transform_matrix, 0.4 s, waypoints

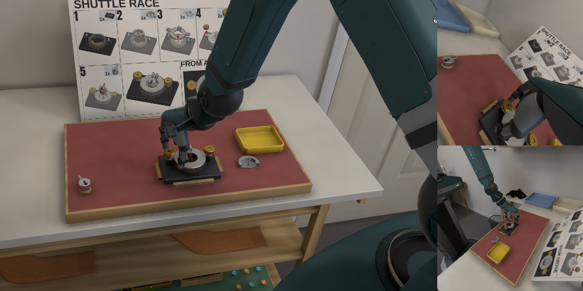R 599 39 80, 0 5 -100, 100 -3 0, 35, tips 15 12 124, 16 81 125, 6 43 74. Base. Camera -46 398 689, 63 -47 -62, -53 -84 9
matrix: 0.027 1.000 0.002 0.599 0.998 -0.027 0.050 0.039 0.050 0.001 -0.999 0.080; gripper: 0.035; thumb: 0.015 0.012 0.124; index: 0.016 0.081 0.125; middle: 0.006 0.043 0.074
base: 0.000 0.000 0.000

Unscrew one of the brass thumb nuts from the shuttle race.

matrix: 0.136 0.991 0.016 0.614 0.983 -0.137 0.123 0.039 0.124 -0.001 -0.992 0.079; gripper: 0.036; index: 0.016 0.082 0.125; middle: 0.006 0.043 0.075
